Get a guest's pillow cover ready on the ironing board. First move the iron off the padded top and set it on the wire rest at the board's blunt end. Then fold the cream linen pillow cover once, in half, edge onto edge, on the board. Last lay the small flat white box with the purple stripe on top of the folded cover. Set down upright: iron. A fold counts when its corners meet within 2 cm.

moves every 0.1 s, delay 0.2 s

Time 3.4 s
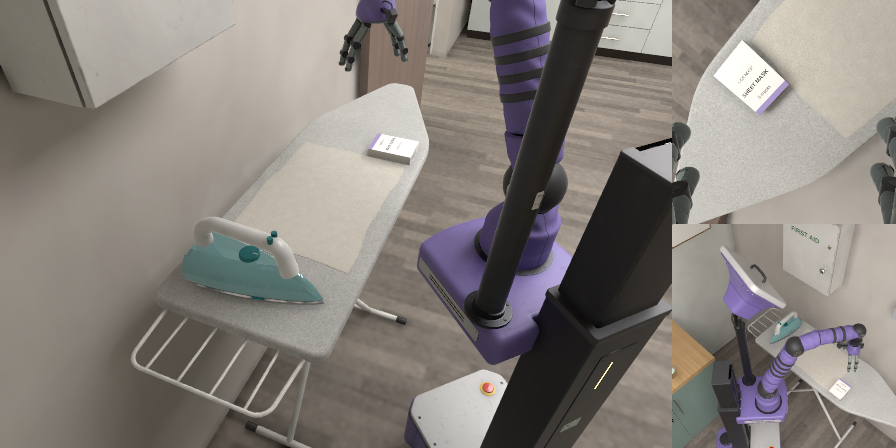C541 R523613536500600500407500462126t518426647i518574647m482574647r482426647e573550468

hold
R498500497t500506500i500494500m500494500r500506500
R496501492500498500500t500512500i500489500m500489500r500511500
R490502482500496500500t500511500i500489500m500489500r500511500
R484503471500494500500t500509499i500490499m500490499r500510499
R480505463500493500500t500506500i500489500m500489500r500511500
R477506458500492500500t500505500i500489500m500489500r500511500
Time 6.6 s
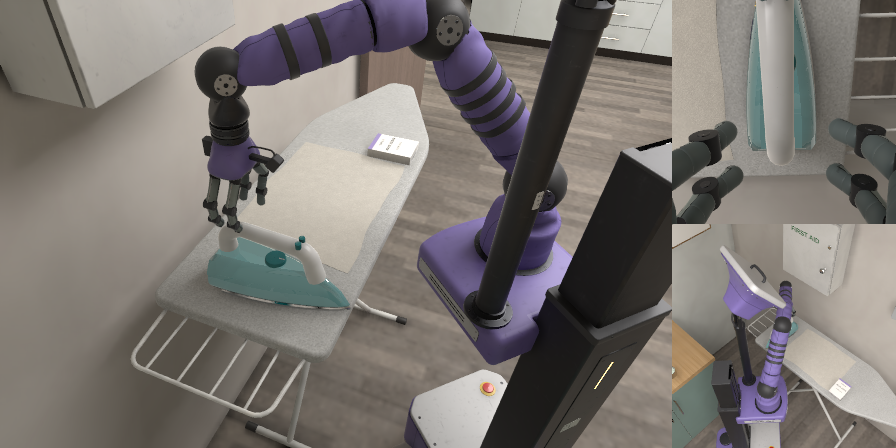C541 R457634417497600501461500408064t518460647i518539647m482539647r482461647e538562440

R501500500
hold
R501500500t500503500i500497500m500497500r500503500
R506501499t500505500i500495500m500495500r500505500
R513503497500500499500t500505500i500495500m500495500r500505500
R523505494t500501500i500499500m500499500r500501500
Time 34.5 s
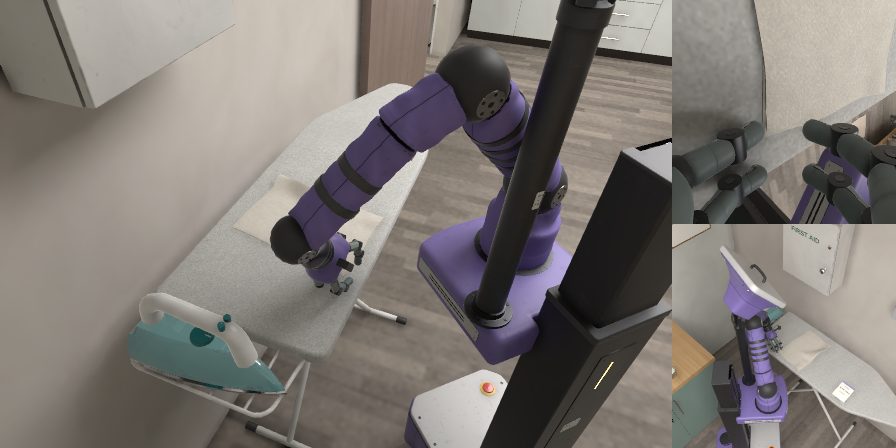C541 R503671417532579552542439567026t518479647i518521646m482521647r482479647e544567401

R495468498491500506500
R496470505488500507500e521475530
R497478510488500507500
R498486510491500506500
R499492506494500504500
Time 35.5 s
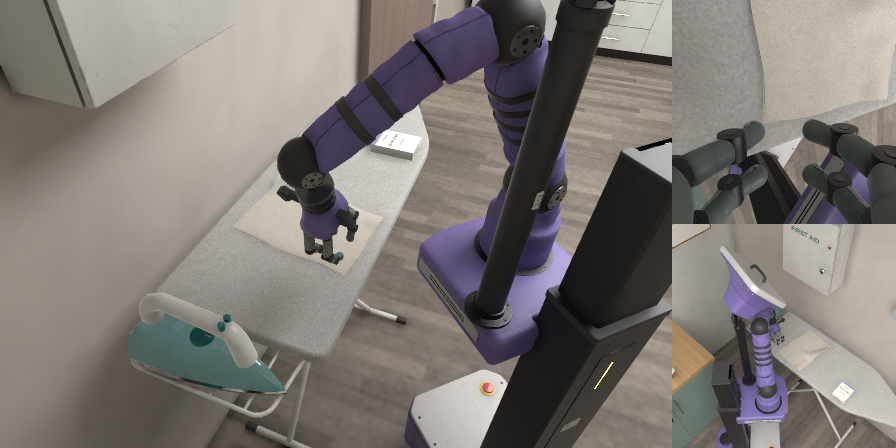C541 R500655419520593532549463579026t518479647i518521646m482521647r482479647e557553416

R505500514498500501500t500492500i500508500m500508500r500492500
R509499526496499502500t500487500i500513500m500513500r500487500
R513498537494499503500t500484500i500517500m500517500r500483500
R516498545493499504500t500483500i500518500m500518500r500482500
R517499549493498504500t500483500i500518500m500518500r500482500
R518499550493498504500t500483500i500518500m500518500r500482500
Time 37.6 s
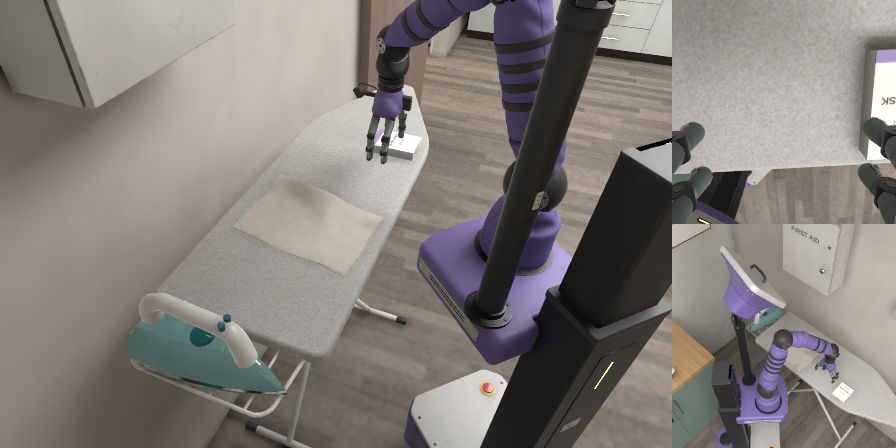C541 R533657515500600499542501591111t518436647i518564647m482564647r482436647e566549456

R516504546501498500500
R514504540
R510503528501499500500
R506501516
R503500507
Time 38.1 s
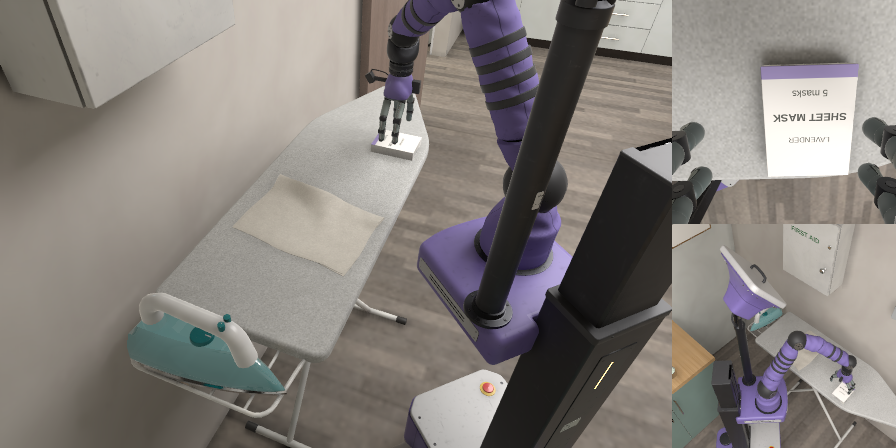C541 R542660540500600500539500592111t518436647i518564647m482564646r482436647e559556470

R500500502500500500500
hold
hold
R501504499
R501509499
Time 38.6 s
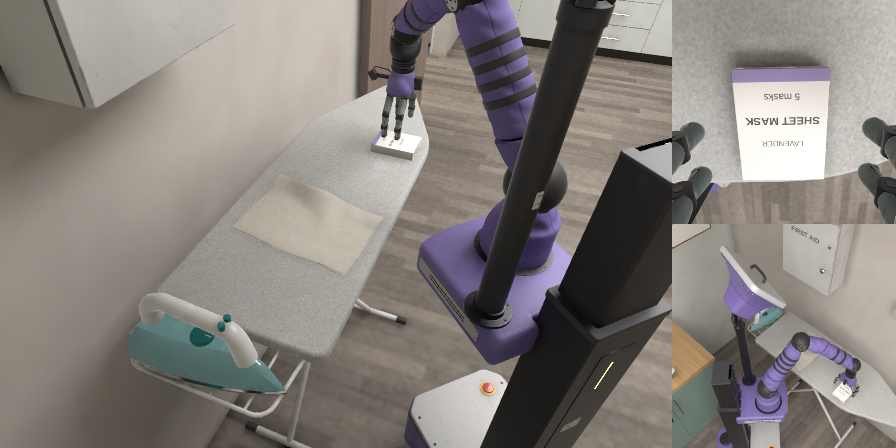C541 R543660542500600500539500592111t518436647i518564647m482564646r482436647e559556472

R501517498
R500523497
R500524498
R500522499
R500517500
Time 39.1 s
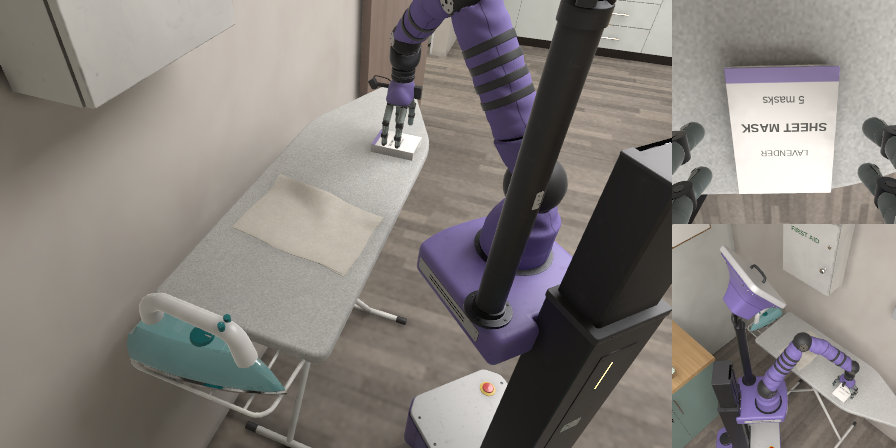C541 R543668542500600500539500592111t518436647i518564647m482564646r482436647e557559475

R500511500
R500505500
R500501500
hold
hold
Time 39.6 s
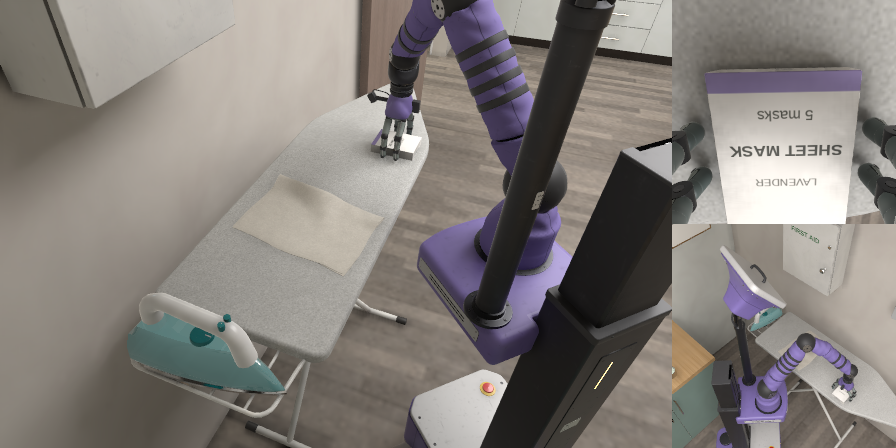C541 R543675542500600500539500592111t518436647i518564647m482564646r482436647e555561477

Rt500505500i500496500m500495500r500505500
hold
Rt500504500i500496500m500495500r500505500
Rt500502500i500496500m500495500r500505500
Ri500496500m500495500r500505500
Rt500502500i500496500m500494500r500505500
Rt500503500i500496500m500494500r500505500
Rt500503500i500496500m500494500r500505500
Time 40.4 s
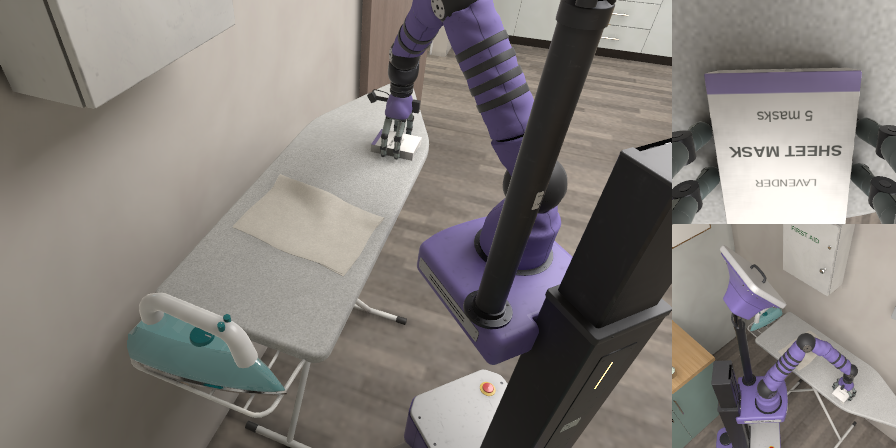C541 R543675542500600500539500592099t518442647i518557647m482555646r482445646e555561477

Rt500503500i500496500m500499500r500505500
Rt500504499i500496499r500501500
Rt500504500i500496500
Rt500504500i500501500
Rt500500501i500498500m500497500r500503500
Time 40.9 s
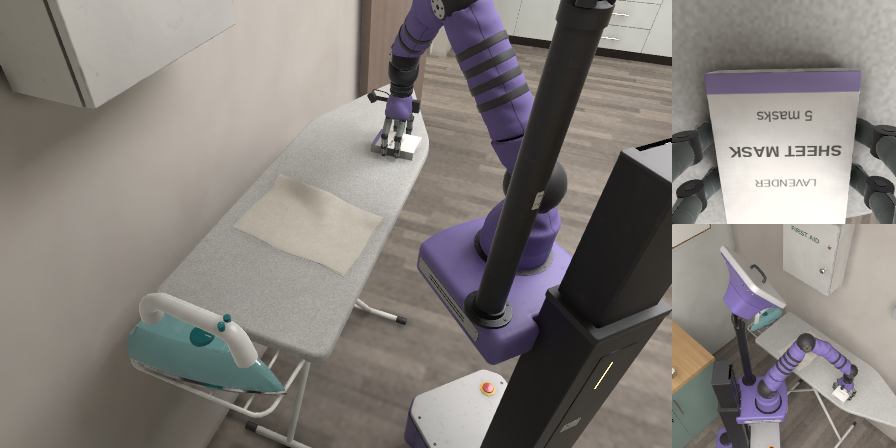C541 R543675542500600500539500592088t518448646i518552646m482552646r482448646e555561477

Rt500505500i500488500m500489500r500511500
Rt500511500i500479500m500480500r500519500
Rt500515499i500476499m500477499r500524499
R500497499
R499491498r500524499
R497482495
R494473491
R488473482500501500500
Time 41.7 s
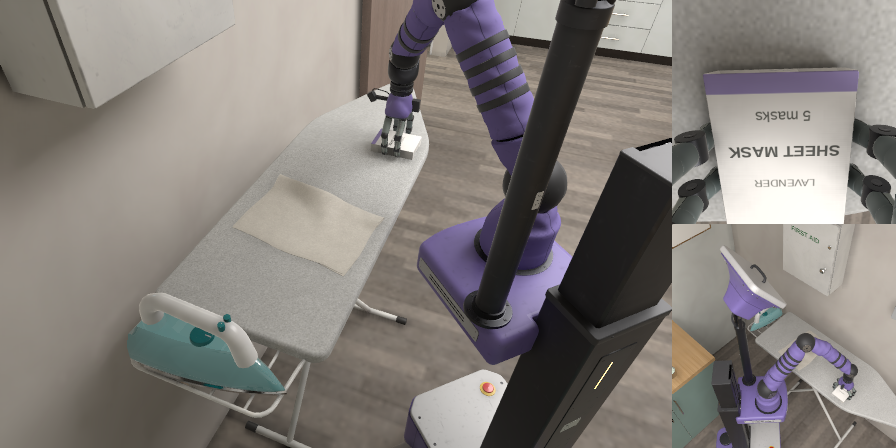C541 R543673541500600500539500592083t518450647i518549647m482549646r482450646e556559475

R480481470500502500500
R474490462500502500500
R472496459500502500500
R472499459500503500500e497494475
R471499459
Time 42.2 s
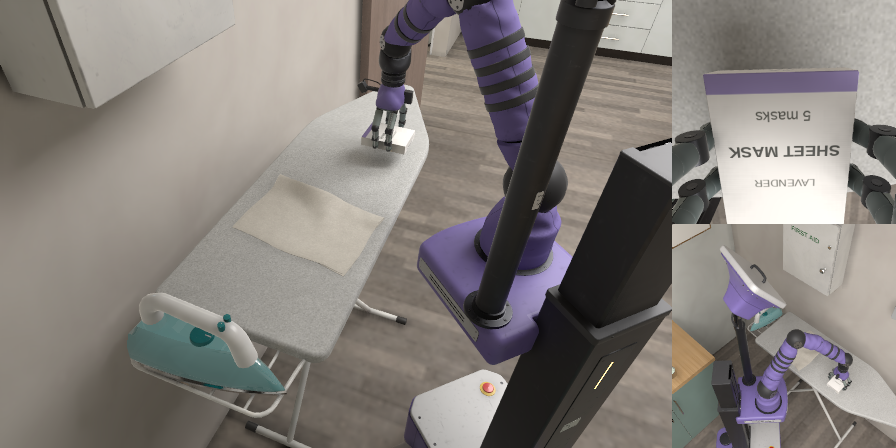C541 R532663526500600500541500591083t518450647i518549647m482549646r482450646e559553461

R471499458499502500500
R472499458499503500500
R472499458499503500500
R471499458500502500500
R472499459500502500500
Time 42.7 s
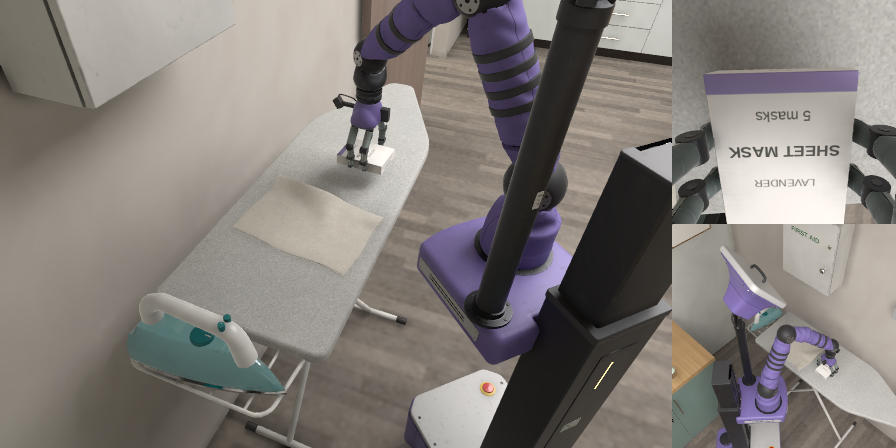C541 R516662503500600500546500589083t518450647i518549647m482549646r482450646e558551449

R472499458500502500500
R471499458499502500500
R471499459499503501500
R472500459500503501500
R473501460500502500500
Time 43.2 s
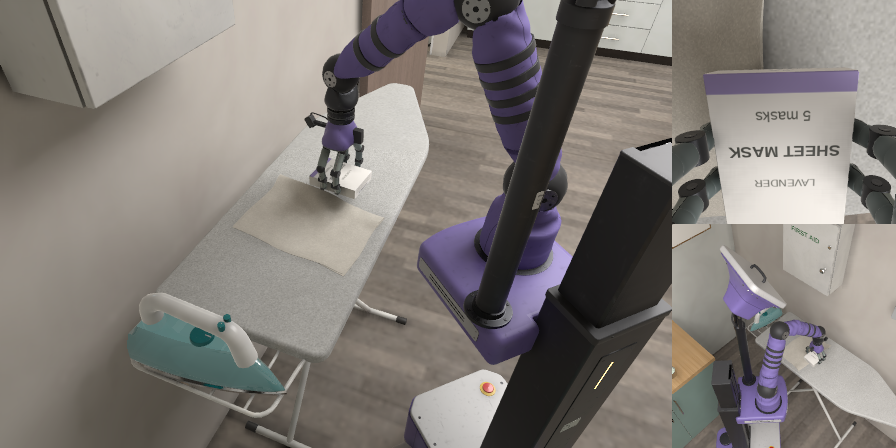C541 R500662480500600500550500587083t518450647i518549647m482549646r482450646e555551440

R477507465500502500500
R482515474e484510486
R488518483
R494517491
R498514497
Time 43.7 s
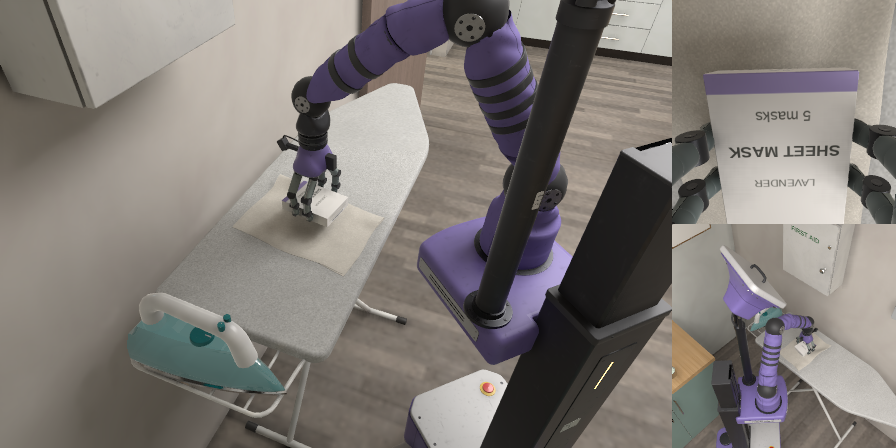C541 R487667461500600500553500585083t518450647i518549647m482549646r482450646e547556432

R500510499
R500506500
hold
R501500500
hold
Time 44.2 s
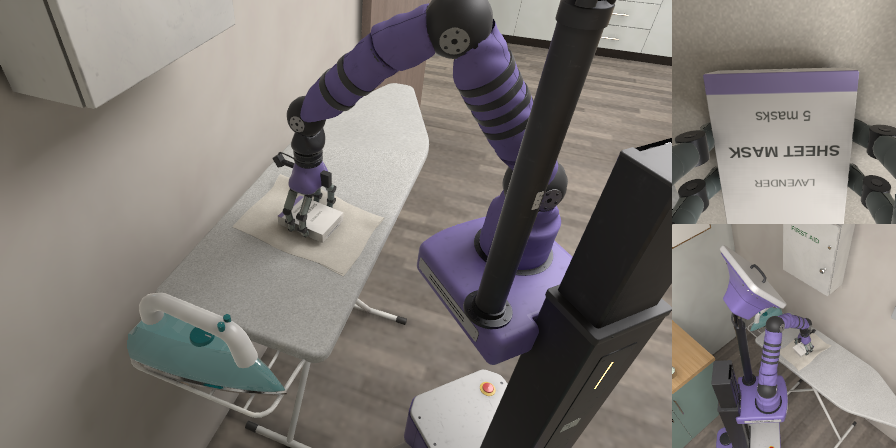C541 R486673460500600500553500585083t518450647i518549647m482549646r482450646e544558432

hold
R500500500t500511500i500483499m500483499r500519499
Rt500504500i500493500m500494500r500507500
Rt500499500i500501500m500501500r500499500
R500499500t500499500i500501500m500501500r500499500
Rt500499500i500501500m500501500r500499500
Rt500498500i500501500m500502500r500498500
Rt500495500i500504500m500505500r500496500
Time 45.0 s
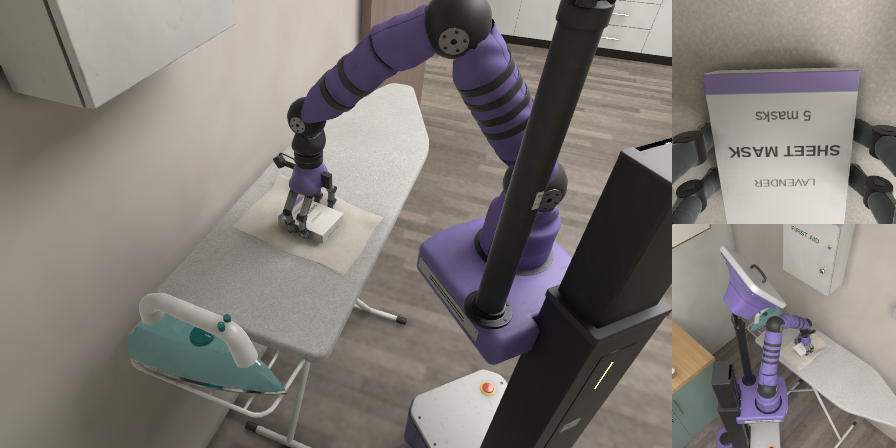C541 R486673460500600500553500585088t518448647i518552647m482552646r482448646e544558432

Rt500490500i500511500m500510500r500490500
Rt500491500m500510500
Rm500506500
hold
hold
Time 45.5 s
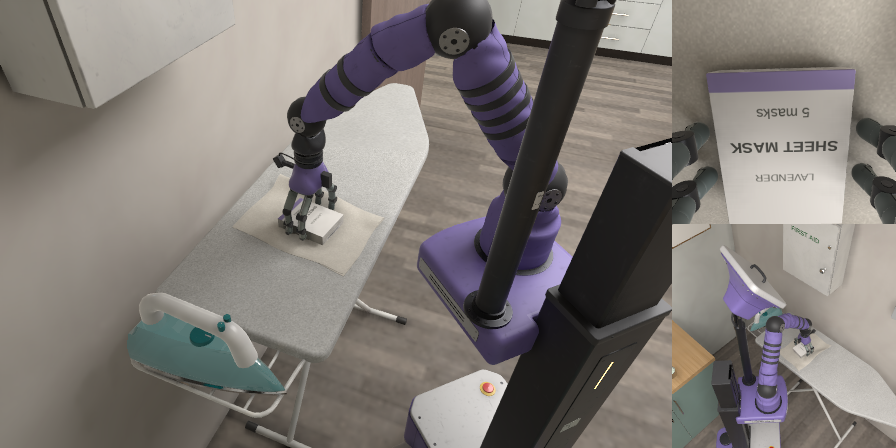C541 R486673460500600500553500585108t518438647i518562647m482562647r482438647e544558432

hold
hold
R500499500
R500494500
R500487500
R501476500
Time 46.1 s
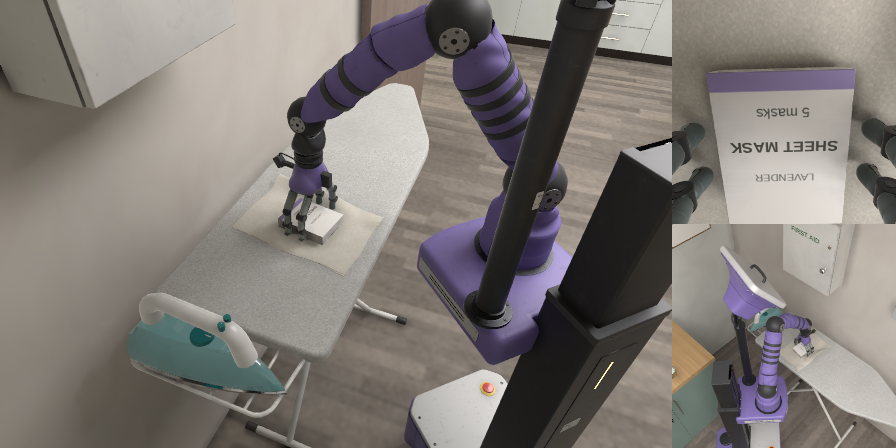C541 R486673460500600500553500585110t518437647i518563647m482563647r482437646e545557432

R502466499
R508460496
R516459494
R521462492
R522467491
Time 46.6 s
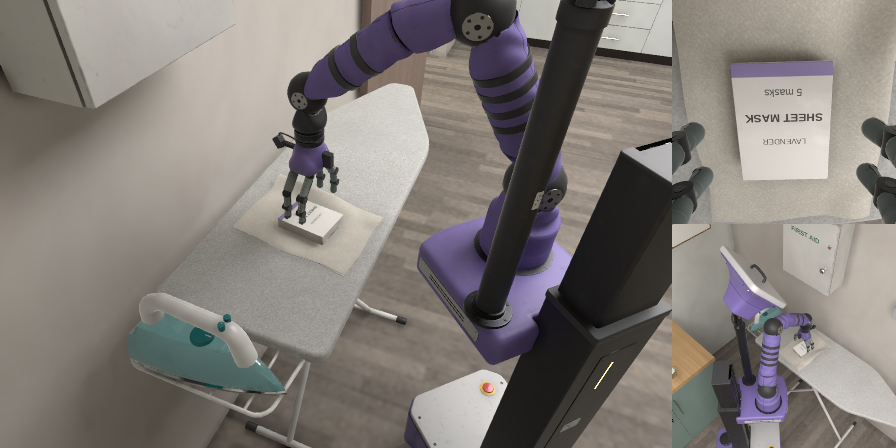C541 R488656459499600500553500585110t518437647i518563647m482563647r482437646e558550433

R517476493
R511485496
R505493498
hold
hold
